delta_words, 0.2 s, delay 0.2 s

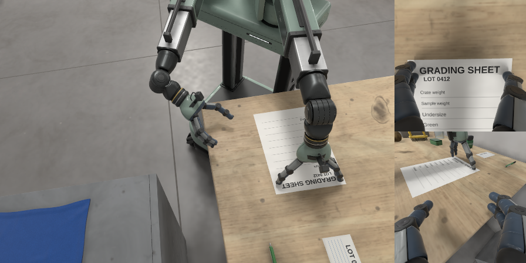R 11 816 542, 76 44 -48, -49 -10 -87, 105, tips 0 -61 146, 12 61 147, -12 61 147. L 264 855 375, 4 95 -31, -100 3 -6, 126, tips 0 87 138, 12 -86 140, -12 -86 140. Camera 1770, -7 83 55, 100 8 0

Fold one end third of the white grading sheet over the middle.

R right 0 open 1t500500500i500500500m500500500 L down 12 away 1t500499500i500500500m500500500
